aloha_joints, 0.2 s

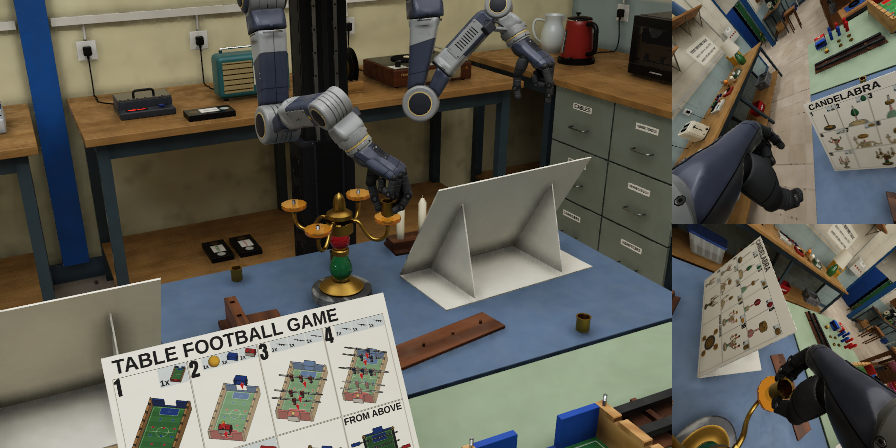R joints 2 19 -6 86 30 -81 -49, 495 -93 235, -1 0 -100, 58 82 -1, 20, tips 14 28 125, 24 63 126, 6 64 125, -9 41 57, -21 40 53. L joints -11 12 68 134 8 -106 -28, 302 401 368, 1 0 -100, -88 -47 0, 43, tips 15 -7 124, 15 -87 126, 6 -44 74, -10 -40 66, -21 -39 60. Torso joints 835. Base. Camera 1809 -740 811, -85 34 -39, 38 92 -3
[-0.190, 0.208, 1.193, 2.340, 0.144, -1.852, -0.480, 0.45, 0.015, -0.007, 0.124, 0.015, -0.087, 0.126, 0.006, -0.044, 0.074, -0.010, -0.040, 0.066, -0.021, -0.039, 0.060, 0.042, 0.330, -0.111, 1.506, 0.526, -1.415, -0.853, 0.21, 0.014, 0.028, 0.125, 0.024, 0.063, 0.126, 0.006, 0.064, 0.125, -0.009, 0.041, 0.057, -0.021, 0.040, 0.053, 0.835, 0.000, 0.000, 0.000]

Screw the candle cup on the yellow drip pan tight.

[-0.191, 0.210, 1.192, 2.339, 0.141, -1.850, -0.480, 0.45, 0.015, -0.007, 0.124, 0.015, -0.087, 0.126, 0.006, -0.044, 0.074, -0.010, -0.040, 0.066, -0.021, -0.039, 0.060, -0.063, 0.215, -0.116, 1.644, 0.211, -1.245, -0.299, 0.05, 0.017, 0.048, 0.119, 0.022, 0.053, 0.123, 0.006, 0.057, 0.123, -0.010, 0.041, 0.057, -0.021, 0.041, 0.051, 0.835, 0.000, 0.000, 0.000]
